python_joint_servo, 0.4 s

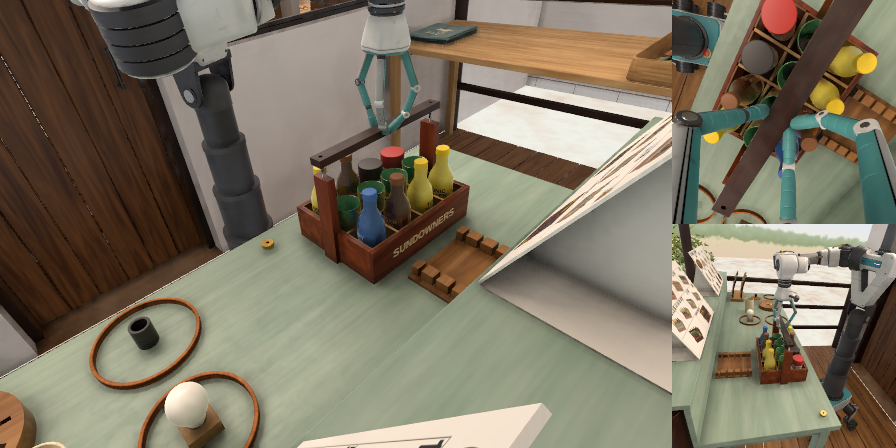R joints 77 33 -78 111 84 -98 96, 521 -62 241, -5 2 -100, 94 -33 -5, 21, tips 0 -24 199, 6 11 195, -7 11 195. Torso joints 492. Base. Camera 819 -732 566, -44 67 -60, 87 48 -9
arm.servo_j([1.345, 0.571, -1.368, 1.941, 1.467, -1.709, 1.683])
arm.gripper.move(0.021)
arm.move_thumb(0.000, -0.024, 0.199)
arm.move_index(0.006, 0.011, 0.195)
arm.move_middle(-0.007, 0.011, 0.195)
torso.move(0.492)
base.move(0.000, 0.000, 0.000)

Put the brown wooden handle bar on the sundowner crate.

arm.servo_j([1.342, 0.571, -1.370, 1.939, 1.463, -1.707, 1.681])
arm.gripper.move(0.006)
arm.move_thumb(0.000, -0.010, 0.195)
arm.move_index(0.006, 0.004, 0.194)
arm.move_middle(-0.007, 0.004, 0.194)
